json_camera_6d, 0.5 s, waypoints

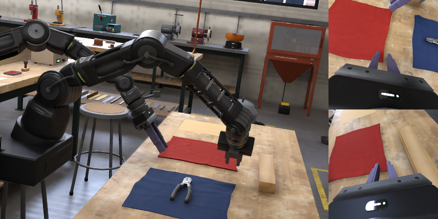R 236 175 1572, 5 55 83, 97 19 -18, 26. L -6 133 1620, 51 85 8, -22 22 -95, 26. Camera 530, 11 -97 -22
{"right": {"position": [0.236, 0.175, 1.572], "rotation": [0.257, -0.815, 0.520, 0.965, 0.189, -0.180], "gripper": 0.026}, "left": {"position": [-0.006, 0.133, 1.620], "rotation": [0.829, -0.468, -0.306, -0.224, 0.224, -0.948], "gripper": 0.026}}

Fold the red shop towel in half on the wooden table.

{"right": {"position": [0.242, 0.187, 1.567], "rotation": [0.251, -0.820, 0.515, 0.967, 0.189, -0.171], "gripper": 0.026}, "left": {"position": [-0.012, 0.148, 1.628], "rotation": [0.832, -0.467, -0.298, -0.208, 0.235, -0.950], "gripper": 0.026}}
